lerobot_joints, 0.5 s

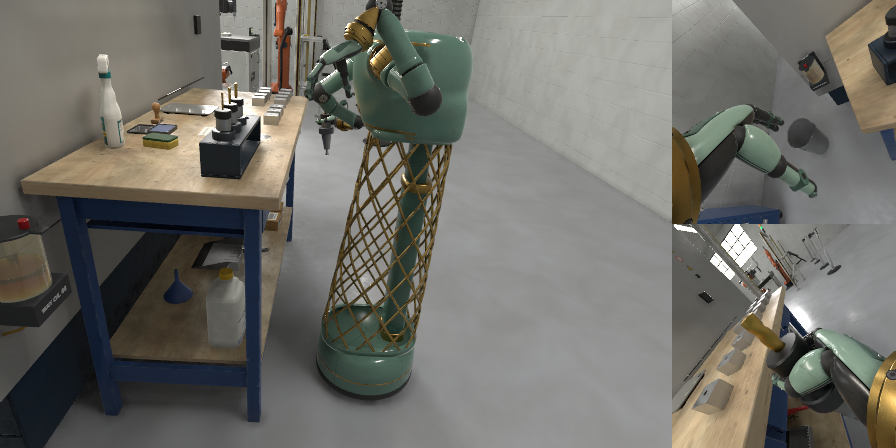R joints 56 -1 -30 111 45 92 156, 258 -423 929, 97 -17 -15, -21 -95 -22, 0, tips 12 32 101, 17 43 101, 4 36 97. L joints 132 115 105 129 83 114 -147, 225 408 1178, 0 0 -100, -87 -50 0, 81, tips 13 10 103, 18 -89 104, 3 -89 105. Torso joints 791. Camera 232 1368 1334, -4 -90 -44, -100 1 8
{"right_j1.pos": 55.6, "right_j2.pos": -1.1, "right_j3.pos": -30.0, "right_j4.pos": 111.5, "right_j5.pos": 45.2, "right_j6.pos": 92.0, "right_j7.pos": 155.8, "right_grip.pos": 0, "right_thumb_x.pos": 12.2, "right_thumb_y.pos": 31.6, "right_thumb_z.pos": 101.3, "right_index_x.pos": 17.4, "right_index_y.pos": 43.1, "right_index_z.pos": 101.4, "right_middle_x.pos": 4.2, "right_middle_y.pos": 36.2, "right_middle_z.pos": 96.9, "left_j1.pos": 132.5, "left_j2.pos": 114.8, "left_j3.pos": 104.8, "left_j4.pos": 128.8, "left_j5.pos": 83.3, "left_j6.pos": 114.1, "left_j7.pos": -146.7, "left_grip.pos": 100, "left_thumb_x.pos": 12.7, "left_thumb_y.pos": 10.3, "left_thumb_z.pos": 103.3, "left_index_x.pos": 17.8, "left_index_y.pos": -89.0, "left_index_z.pos": 104.3, "left_middle_x.pos": 3.4, "left_middle_y.pos": -89.5, "left_middle_z.pos": 105.3, "t1.pos": 791.0}

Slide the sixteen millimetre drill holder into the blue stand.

{"right_j1.pos": 60.5, "right_j2.pos": 0.3, "right_j3.pos": -34.5, "right_j4.pos": 118.3, "right_j5.pos": 39.7, "right_j6.pos": 92.6, "right_j7.pos": 159.7, "right_grip.pos": 0, "right_thumb_x.pos": 13.4, "right_thumb_y.pos": 47.6, "right_thumb_z.pos": 95.4, "right_index_x.pos": 16.3, "right_index_y.pos": 36.1, "right_index_z.pos": 99.4, "right_middle_x.pos": 4.2, "right_middle_y.pos": 29.4, "right_middle_z.pos": 91.4, "left_j1.pos": 132.5, "left_j2.pos": 114.9, "left_j3.pos": 104.8, "left_j4.pos": 128.7, "left_j5.pos": 83.3, "left_j6.pos": 114.0, "left_j7.pos": -146.9, "left_grip.pos": 100, "left_thumb_x.pos": 12.7, "left_thumb_y.pos": 10.3, "left_thumb_z.pos": 103.3, "left_index_x.pos": 17.8, "left_index_y.pos": -89.0, "left_index_z.pos": 104.3, "left_middle_x.pos": 3.4, "left_middle_y.pos": -89.5, "left_middle_z.pos": 105.3, "t1.pos": 791.4}
